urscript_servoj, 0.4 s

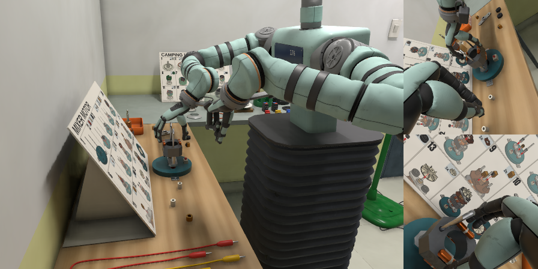R joints 80 24 -73 101 74 -113 127, 485 37 106, 0 -4 -100, 100 0 0, 63, tips 12 1 105, 20 76 106, 6 78 106. L joints 27 80 -13 127 117 -74 4, 398 251 187, 0 0 -100, -47 88 0, 0, tips 11 -35 105, 14 -43 106, 5 -37 60. Torso joints 230. Base. Camera 587 888 452, -21 -91 -36, -98 21 4
servoj([1.3910, 0.4192, -1.2818, 1.7579, 1.2877, -1.9682, 2.2120]) # right
rq_move(54) # right
set_thumb([0.012, 0.001, 0.105]) # right
set_index([0.020, 0.076, 0.106]) # right
set_middle([0.006, 0.078, 0.106]) # right
servoj([0.4682, 1.4049, -0.2244, 2.2078, 2.0456, -1.2967, 0.0634]) # left
rq_move(255) # left
set_thumb([0.011, -0.035, 0.105]) # left
set_index([0.014, -0.043, 0.106]) # left
set_middle([0.005, -0.037, 0.060]) # left
set_torso([0.230])
set_base([0.000, 0.000, 0.0000])

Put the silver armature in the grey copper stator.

servoj([1.4031, 0.4240, -1.2722, 1.7630, 1.3111, -1.9827, 2.2148]) # right
set_thumb([0.013, 0.001, 0.105]) # right
rq_move(254) # left
set_thumb([0.013, -0.040, 0.104]) # left
set_index([0.015, -0.039, 0.104]) # left
